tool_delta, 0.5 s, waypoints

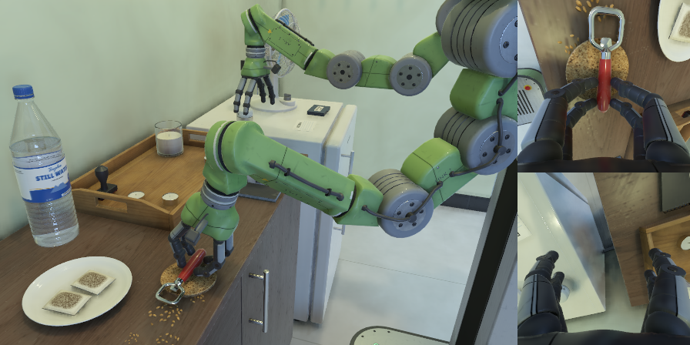R -8 350 1265, 0 100 0, -58 0 -82, 126, tips 18 -74 147, 18 74 147, -18 74 147, -18 -74 147. L -111 458 603, -32 94 14, -89 -34 30, 16, tips 18 16 146, 18 -15 145, -18 -17 146, -18 17 147. Camera 1334, 0 42 91, 100 -1 0

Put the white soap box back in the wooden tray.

R500501500 L488515460500500500527t500516500i500483501m500484500r500515500
